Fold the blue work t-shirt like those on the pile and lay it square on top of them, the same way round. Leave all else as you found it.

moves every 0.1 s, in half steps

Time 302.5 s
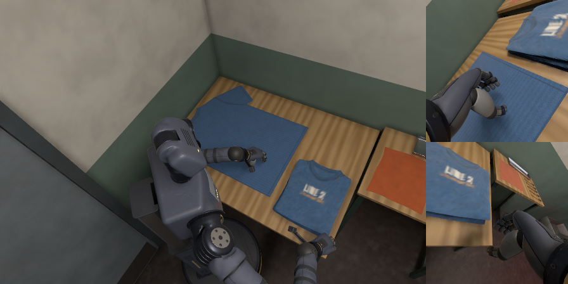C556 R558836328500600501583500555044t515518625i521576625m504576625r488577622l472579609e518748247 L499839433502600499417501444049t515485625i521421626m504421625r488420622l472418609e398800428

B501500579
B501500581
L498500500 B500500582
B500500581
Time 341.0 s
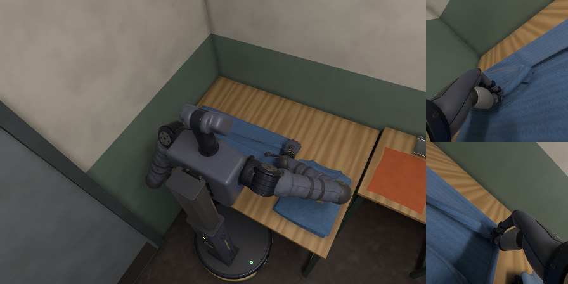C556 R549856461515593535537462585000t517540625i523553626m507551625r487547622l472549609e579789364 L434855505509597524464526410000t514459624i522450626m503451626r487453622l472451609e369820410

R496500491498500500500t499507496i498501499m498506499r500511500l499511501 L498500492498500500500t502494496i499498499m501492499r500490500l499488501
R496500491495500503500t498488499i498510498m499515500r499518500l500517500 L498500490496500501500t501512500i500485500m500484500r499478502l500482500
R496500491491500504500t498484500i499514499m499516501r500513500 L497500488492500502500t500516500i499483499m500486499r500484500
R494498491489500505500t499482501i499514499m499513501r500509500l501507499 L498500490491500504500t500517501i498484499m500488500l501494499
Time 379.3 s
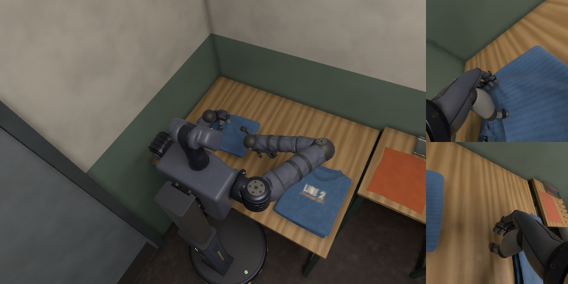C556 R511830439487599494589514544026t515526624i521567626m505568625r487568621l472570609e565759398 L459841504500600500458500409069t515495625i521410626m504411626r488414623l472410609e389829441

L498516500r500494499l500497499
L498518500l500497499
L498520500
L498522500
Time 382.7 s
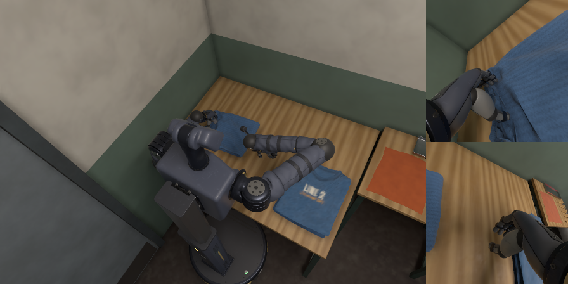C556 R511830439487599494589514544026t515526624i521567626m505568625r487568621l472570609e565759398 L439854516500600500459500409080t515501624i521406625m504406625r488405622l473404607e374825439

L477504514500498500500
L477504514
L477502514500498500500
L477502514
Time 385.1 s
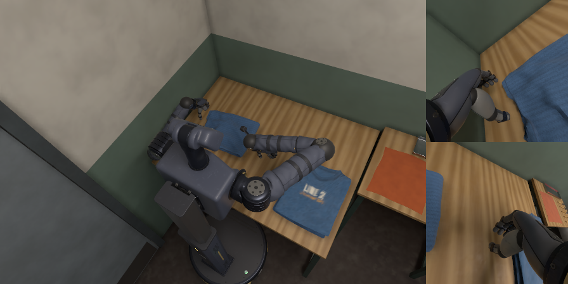C556 R511830440487599494589514544026t515526624i521567626m505568625r487568621l472570609e565759398 L429838528500600500457500410080t515501624i521406625m504406625r488405622l473404607e367817450

hold
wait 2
L500502500
Re499494502 Le499494496
R500502500e499492502 Le501486494
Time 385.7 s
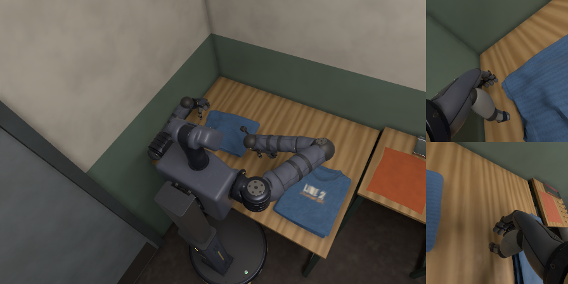C556 R511830439487599494589514544026t515526624i521567626m505568625r487568621l472570609e565758398 L429838528500600500457500410080t515501624i521406625m504406625r488405622l473404607e368817451

Re497490503 Le500480490
Re496488501 Le501476487
Re496486501 Le501472487
Re494484501 L500502500e503470485
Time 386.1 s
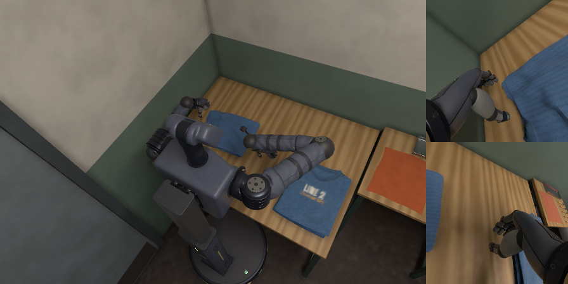C556 R511830440487599494589514544026t515526624i521567626m505568625r487568621l472570609e564755398 L429838528500600500457500410080t515501624i521406625m504406625r488405622l473404607e368812448

Re494484501 Le503468485
Re494484501 Le503468487
R500500500e494484501 Le504472489
Re496486501 L500498500e504474491
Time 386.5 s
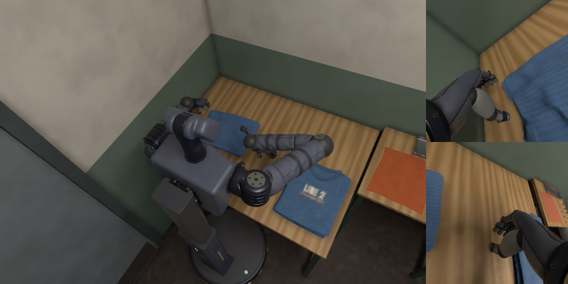C556 R511831439487599494589514544026t515526624i521567626m505568625r487568621l472570609e563752399 L429838528500600500457500410080t515501624i521406625m504406625r488405622l473404607e369805446

R500498500e496488501 Le503478493
Re496492501
L500500498
hold
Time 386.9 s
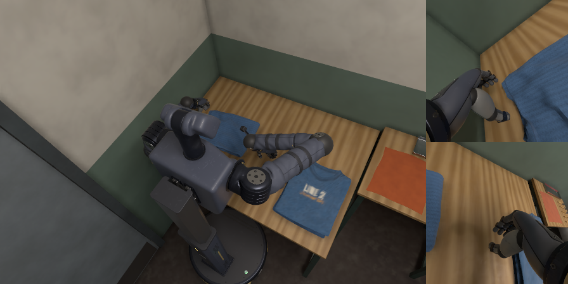C556 R511830440487599494589514544026t515526624i521567626m505568625r487568621l472570609e562750399 L429838528500600500457500410080t515501624i521406625m504406625r488405622l473404607e369802444

L500498500
hold
hold
hold
R498498500500502500500t500494500i500506500m499506500r500506500l500506500 L512498499500508500500t500491500i500509500m500508500r500508500l500507503
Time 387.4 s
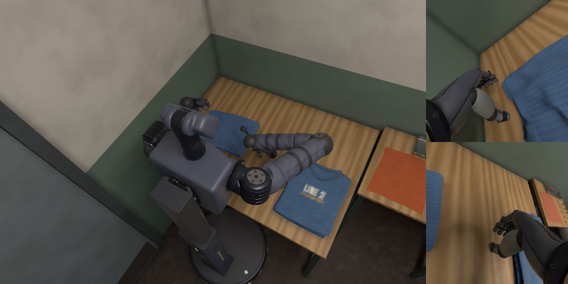C556 R511830440487599494589514544027t515526624i521568626m504568625r487568621l472570609e562750399 L429838528500600500457500410079t515500624i521406625m504406625r488406622l473404607e369802444

R495498503502506500500 L524496496498514500500t500487500i500512500m500512500r500511500l500511503
R491500506502508501500 L532494497499518502500t500488500i500512500m500512500r500511500l500511502
R491502506502508501500m500501500 L536494496499520502500t500489500i500512500m500512500r500512500l500512500
R489502507502508501500 L542494494500522500500t500489500i500510500m500511500r500511500l500510500
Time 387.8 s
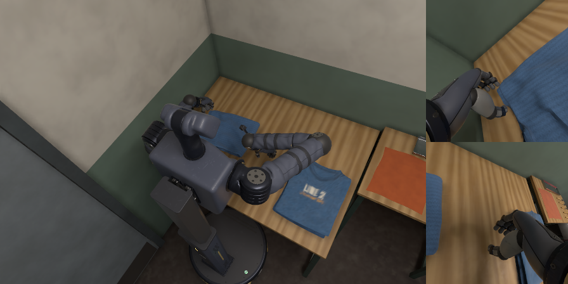C556 R509831441487599496591514539038t515520624i521573626m504573625r487574621l472576609e561752400 L436837527499600499445499417047t515485624i521423625m504422626r488421622l473421609e371801448

R487502507502510501500 L542496494500524500500t500491499i500505499m500502499r500506500l500505500
R487502507502510501500 L544496494498526500500t500501500i500503500m500503500r500503500
R485504508502510501500 L548494493499528502500t500498500i500502500m500502500r500502500l500501500
R484506510505512503500 L551496490499528502500t501483497i500510499m500507499
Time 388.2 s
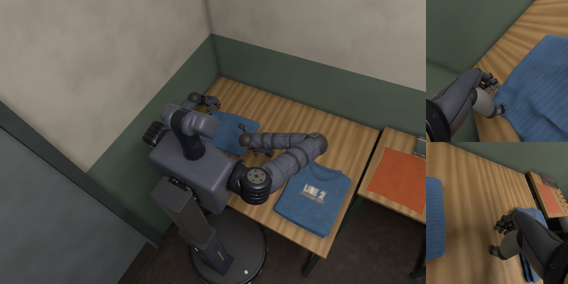C556 R506831443485599499593515532038t515520624i521573626m504573625r487574621l472576609e559754402 L446836526497600499429497429037t515480624i521428625m504427625r488427622l473424610e374799454

R484506510505512503500 L553496489498530500500t500498500i500501500m500501500
R484506510502512501500 L553496489498532500500
R482506510502514501500 L553496489499532502500
R480508513505514503500e481512515 L554498487499532502500i500498500
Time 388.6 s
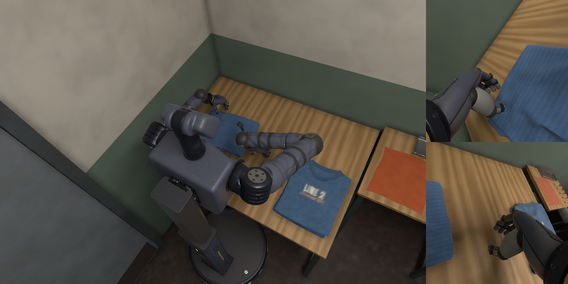C556 R503833445483599503596515523038t515520624i521573626m504573625r487574621l472576609e555758404 L458835524495600498415495448035t515478624i521428625m504427625r488427622l473425610e380798460

R480508513505514503500 L556498487498534500500
R480510511502514501500 L556500485498534500500
R478510513502512501500 L556500485499534502500
R477510516504512501500 L556500483499534502500
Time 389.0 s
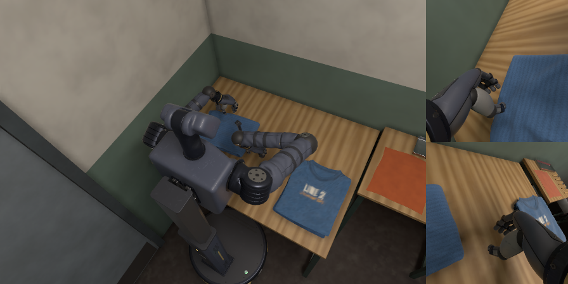C556 R498835448483598507598516514038t515520624i521573626m504573625r487574621l472576609e551761407 L470835521493600498404493471036t515479624i521428625m504427625r488427622l473425610e389796465

R477510514505514503500 L556498483499534502500
R477510514505514503500 L556502483499534502500
R478512513504514501500 L554506483501534504500
R477514514504514501500 L551510482501532504500
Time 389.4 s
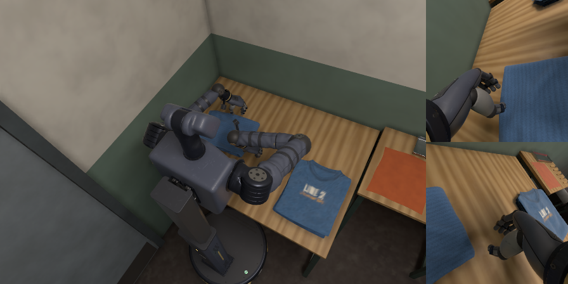C556 R493837451482598512598517505038t515520624i521573626m504573625r487574621l472576609e546765410 L481836517490600500401490496036t515479624i521428625m504427625r488427622l473425610e399794470

R475514516505512503500e473514515 L551512480501532504500
R475516516502512501500 L549516480501530504500
R477516516502512501500 L547518481501530504500
R475518514504512501500 L545518481501528504500
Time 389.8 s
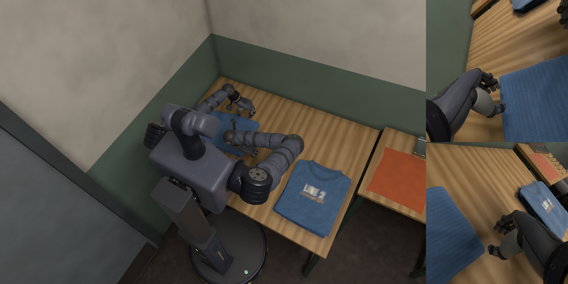C556 R488841455482597516598519496038t515520624i521573626m504573625r487574621l472576609e539769412 L492840513488599503403487519036t515479624i521428625m504427625r488427622l473425610e410791472

R477518514504512501500 L543518482501528504500
R478518513502510501500 L541520482501526504500
R478518513502510501500 L537520483501524504500
R480516513504510501500 L533520484500522502500
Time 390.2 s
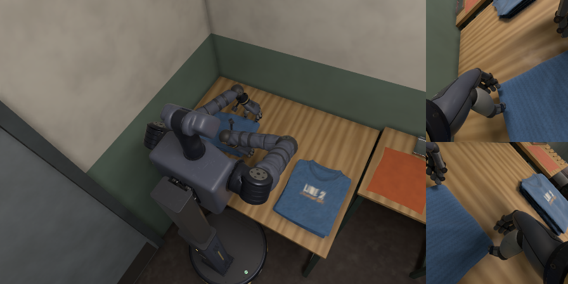C556 R483845458483597520597520488038t515520624i521573626m504573625r487574621l472576609e533773414 L500844510485599506408484537036t515479624i521428625m504427625r488427622l473425610e422788473

R480514511502508501500 L531518484500522502500
R482514510502506501500 L528516487500520502500
R484512510502506501500 L524514488500516502500
R491508504 L515508492500508502500
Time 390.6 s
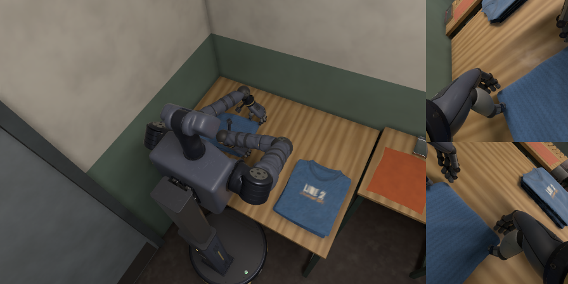C556 R480848460483596522597521484038t515520624i521573626m504573625r487574621l472576609e528776415 L505848507485599508414483548036t515479624i521428625m504427625r488427622l473425610e431784472

hold
hold
hold
hold
hold
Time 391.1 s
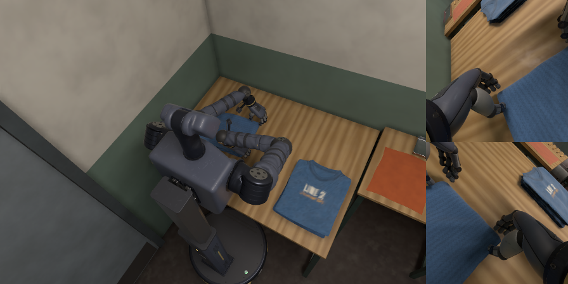C556 R479848460483596522597521484038t515520624i521573626m504573625r487574621l472576609e528776415 L506848507485598508414482548036t515479624i521428625m504427625r488427622l473425610e432784472

R504510499500500498500e495520487 L502512500
R506522499499500496500e491532480 L501524498
R507528496497500497500e489532480 L501526498
R508524498499500496500e490524486 L502524500
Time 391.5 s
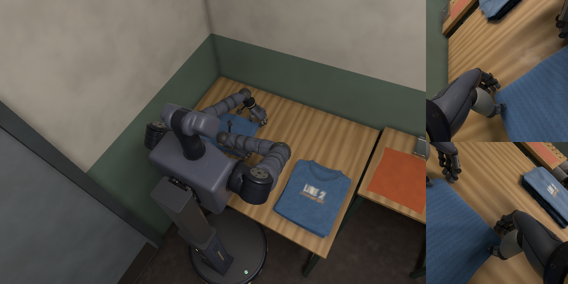C556 R481852460485597521597518484038t515520624i521573626m504573625r487574621l472576609e526781412 L506852507484598508414482548036t515479624i521428625m504427625r488427622l473425610e434784471

R508522498499500496500e491520488 L504522499
R506520499499500496500e489518490 L504520499
R504516499499500496500e489516490 L502518500
R504514499e491516490 L502514500
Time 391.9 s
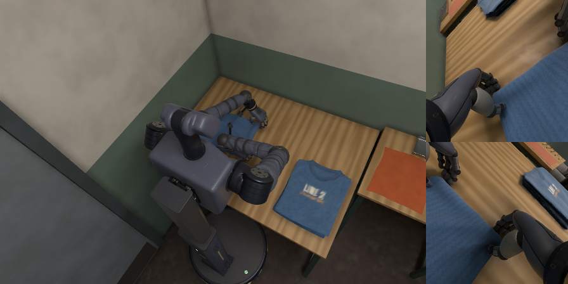C556 R482856460488597520597516484038t515520624i521573626m504573625r487574621l472576609e524785409 L506856507485598508414482548037t515479624i521428625m504427625r488427622l473425610e437783470

R502510500500500498500e493514489 L501510498
R501508498e493514489 L500508500
R502506500e494512491 L500506500t500499500
Rt500501500e496512491 L500504500
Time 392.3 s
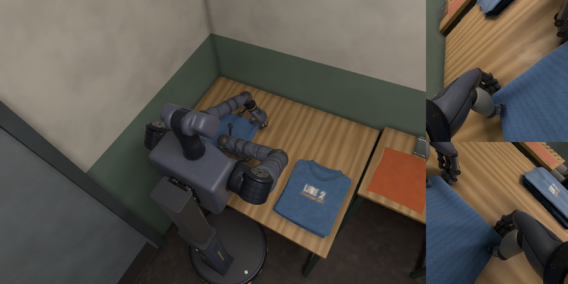C556 R482857460488597520598515484038t515519624i521573626m504572625r487574621l472576609e523788407 L507858507485598508414483548037t515480624i521428625m504427625r488427622l473425610e438782470

hold
Rm500501501
Rm500502501 Lt500498500i500499501
Rt500502500
hold
Lt500498500
Rt499502500 Li500498500
Rm501503501 Lt500498500
hold
Li500498500
Rt500502499m500503501 Lt500498500
Rt500506500i500495500m500498501r500496500l500496500 Lt500494500i500503500m500504500r500505500l500503500
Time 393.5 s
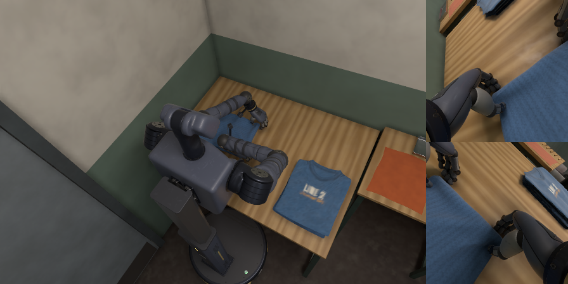C556 R482857460489597520598515484037t515520625i521573626m505573625r487574621l472576609e523789406 L507857507485598508414483548036t515479625i521428625m504427625r488427622l473425610e438782470

R498504500i500494500m499496501r500495500l500495500 L497504503i500504500m500505500l500504500
R496504501i500494500m499495500r500495500l500495500e490512494 L495504503t500494500i500504500m500505500r500506500l500504500
R494504499t500506500i500494500m500495500r500495500l500495500e487516489 L495504503t500494500i500505500m500505500r500506500l500504500
R494504499t500506500i500494500m500495500r500495500l500495500e487514491 L493504504t500494499m500505500r500506500l500505500
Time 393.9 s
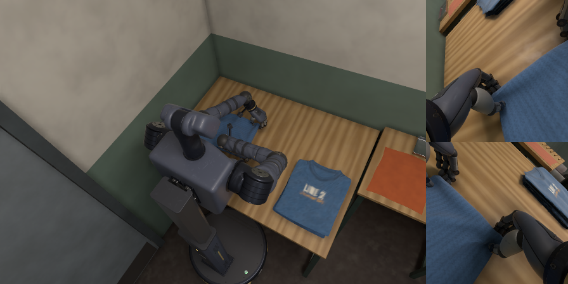C556 R482857460489597520598515484027t515525625i521567626m504567625r487568621l472570609e522790405 L506858507485598508414482548027t515475625i521433625m504433625r488434622l473429610e437782470

R494502501t500506499i500493499m500495500r500495500l500495500e488512493 L493504504t500493499i500505500m500505500r500506500l500505500
R494502501t500507500i500493500m500495500r500495500l500495500e488512493 L493504504i500505500m500506500r500506500l500506500
R494502501i500493500m500495500r500495500l500495500e488512493 L493504504i500506500m500506500r500506500l500506500
R494504501t499506500i500493500m500495500r500495500l500495500e488510495 Lt499495500i500506500m500506500r500506500l500506500
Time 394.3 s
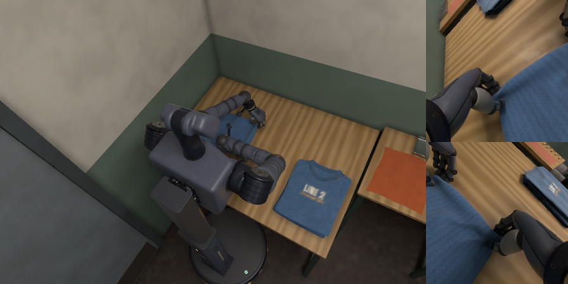C556 R480857460488597520598515484016t516530625i521561627m504562626r487561621l472563609e520793403 L505857508485598509414482548018t516471625i521437626m504438626r488442622l472437610e436783470

R494504501t499508499i500491499m500494500r500495500l500495500e489506498 L493504504t499495500i500507500m500507499r500506500l500506500
R494502501t499504499i500490499m500494500r500495500l500495500e492504500 L493504504t499494500i500507499m500507499r500506500l500506500
Rm500493499r500495500l500495500 Lt499493499i500508499m500507499r500506499l500506500
Ri499496499m500492499r500495500l500495500 L496506501t499497499i500508499m500507499r500505499l500506500
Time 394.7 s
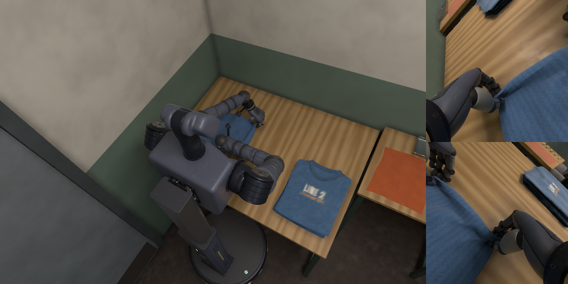C556 R480857460489597520598515484011t516530626i522555627m504557627r487555622l472557609e519793403 L504857508485598509414483548009t516468625i521443626m504444626r488450622l472444610e436783470

R498504500m500492499r500495500l500495500 Lm500507499l500506499
Ri499498499m500492499r500495500l501495500 Li500508498m500508499r500502500l501505499
Rt500513497i500491497m501496498r500495500l501495500 Lt499495499i500504499m500503499
Rt502530489i499481493m501492495 Lt501477493i499511496m501506496
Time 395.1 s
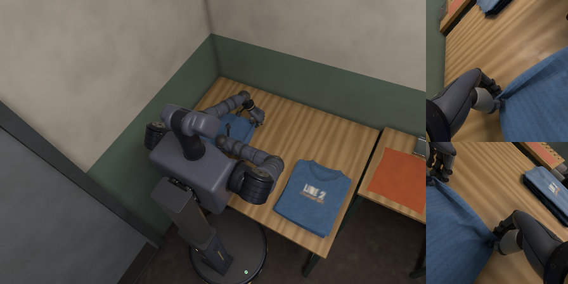C556 R480857460489597520598515484008t516530626i521555627m503552627r487549622l472551609e518793403 L504857508485598508414483548007t516471625i522447626m504449627r488453621l472451609e436783470

Rt504543478i498474488m501488492 Lt503461483i497519491m501510493
Rt505547474i495473486m501486492 Lt505453475i497525487m501514492
hold
Rt505546474i496472485 Lt505455475i496525487
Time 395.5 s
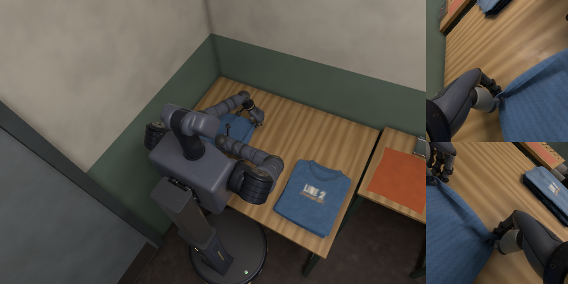C556 R479857460488597520598515484003t517533625i522553626m504551625r487547622l473548609e518793403 L504857508485598508414483548003t516466625i522448626m505448626r488453621l473451609e436783470

hold
Li497526487m498515492
hold
Li497527486m499516491
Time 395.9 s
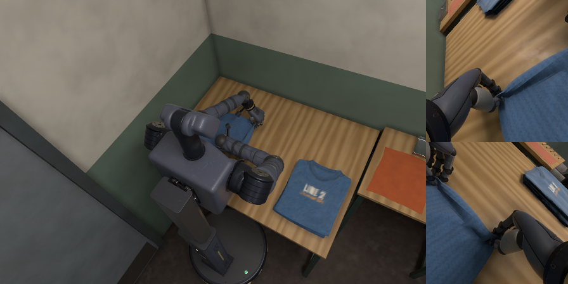C556 R479857460488597520598515484003t517533625i522553626m507551626r487547622l473548609e518793403 L504857508485598508414483548003t516466625i521448626m505448627r488453621l473451609e436783470

Lt505455474
R500496500e498492500 L496500501m501517491e502494500
R500482500e498478500 L496486501e502480500
R500468500e498464500 L498468500i497527486e502464500
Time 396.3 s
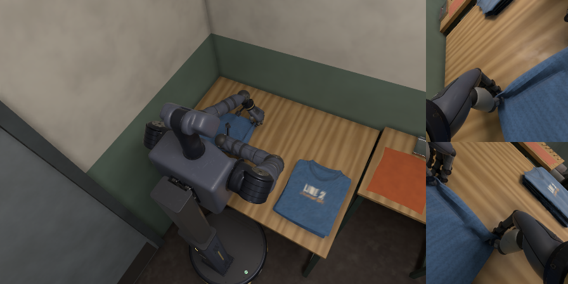C556 R479856460489597520598515484003t517533625i522553626m507551626r487547622l473548609e518791403 L504856508485598508414483548003t516466625i521448626m503448627r488453621l473451609e435781470

R498454499e500456502 L500454500e498458500
R498446499e500454502 L500444500e494458501
R500446498e500456502 L498448499e494458501
R502452500e500456500 L500452500e496456501
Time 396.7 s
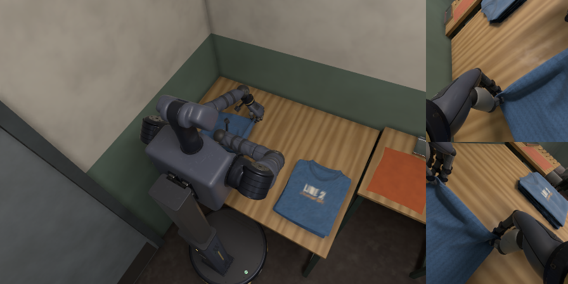C556 R479845460488597520598515484003t517534625i522553626m507551626r487547622l473548609e519782403 L504845508485598508414483548002t516465625i521448626m504448627r488453621l473451609e435772470

R502458500e500456500 L500458500e500456500
R500458500e498456500 L502456501e502456500
R500458500e498458500 L500458500e502456500
R500458498e498458500 L500458500e502456500
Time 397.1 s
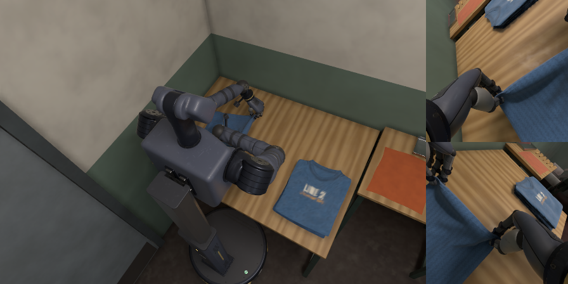C556 R479835460488597520598515484003t517534625i522553626m507551626r487547622l473548609e519773403 L504836508485598508414483548002t516465625i521448626m504448627r488453621l473451609e435763470

R500460498e500458500 L500458500e500456500
R500466500e498458500 L500464500e504456499
R500478500e496468499 L500478500e508462498
hold
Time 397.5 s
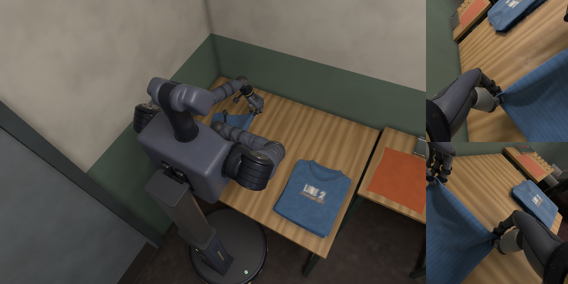C556 R479828460489597520598515484003t517534625i522553626m507551626r487547622l473548609e518764403 L504829508485598508414483548002t516465625i521448626m504448627r488453621l473451609e435754470

hold
hold
hold
hold
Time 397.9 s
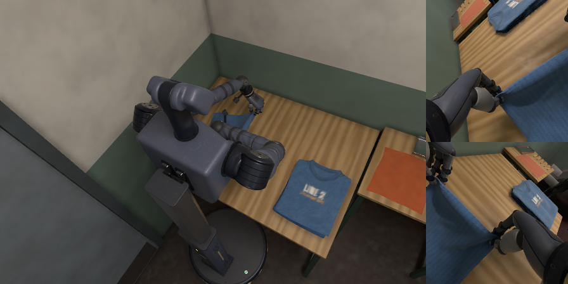C556 R479828460489597520598515484003t517534625i522553626m507551626r487547622l473548609e518764403 L504829508485598508414483548002t516465625i521448626m504448627r488453621l473451609e436754470

hold
hold
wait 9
R501492498 L500492498
R503484497498498499500 L500484498500500498500
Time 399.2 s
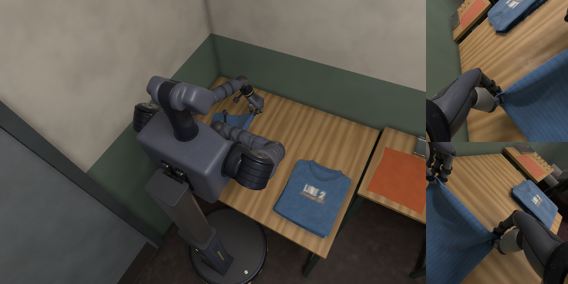C556 R479828460488597520598515484003t517534625i522553626m507551626r487547622l473548609e518764403 L504828508485598508414483548002t516465625i521448626m504448627r488453621l473451609e435754470

R506480499498496499500 L500480500500498498500
R506478499500494498500 L502478500500496498500
R505474497500494498500 L504476499500496498500
R507472496500494498500 L502472500500496498500
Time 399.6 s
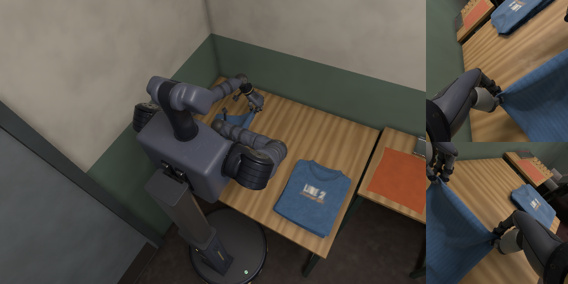C556 R480823460489598518598513487003t517534625i522553626m507551626r487547622l473548609e521763403 L504824508486599508413484547002t516465625i521448626m504448627r488453621l473451609e432755471

R507470496500494498500 L502470501497496497500
R508468498501494496500 L502470501497496497500
R512466497501492496500e518484508 L502466501497494497500
R512466497499492496500e522482507 L500466500499494496500
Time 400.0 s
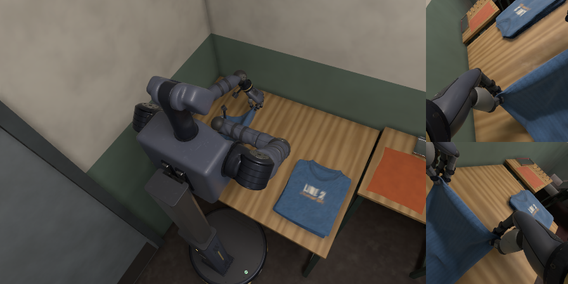C556 R482816459491598518599511492003t518534625i522553626m507551626r487547622l473548609e524760404 L505817508488599506411487544002t516465624i521448626m504448627r488453621l473451609e429756472

R513464495499492496500e520484508 L502464501499492496500
R513462495499490496500 L502462501497492497500
R516460496499490494500 L502460501497492497500
R516460498501490494500e528468514 L502462501497492495500
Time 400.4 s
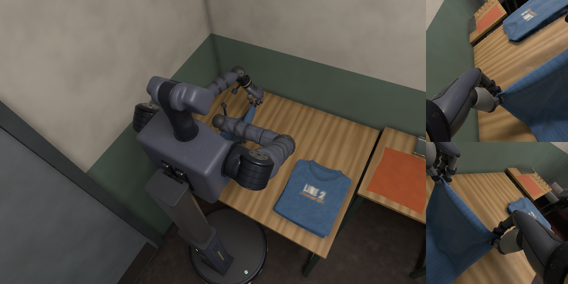C556 R486808458493598517600508499003t518534625i522553626m507551626r487547622l473548609e529757406 L505809509491600504408490539002t516465624i521448626m504448627r488453621l473451609e426756473

R518460496501488494500e534454521 L502462501499490494500
R519460495501488494500e536448522 L503462503499490494500
R521460495499488494500e533448519 L501460504496488493500
R524458496499486494500e533448517 L501458504496488493500
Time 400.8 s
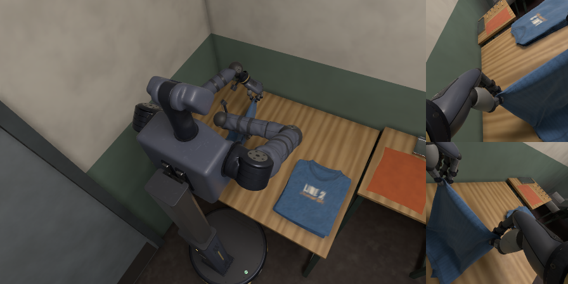C556 R490800458496598517600503508003t519534625i522553627m507551626r487547622l473548609e536747410 L506801509496600501405495532002t515465624i521448626m504448627r488453621l473451609e423757473

R528456495500486492500e534448513 L501458504496486493500t506455475
R528456495500486490500i496471485e531450509 L503458503496486491500
R530456497500486490500e532452505 L501458506496484491500
R533456498500484490500e533452500 L499458506496484491500
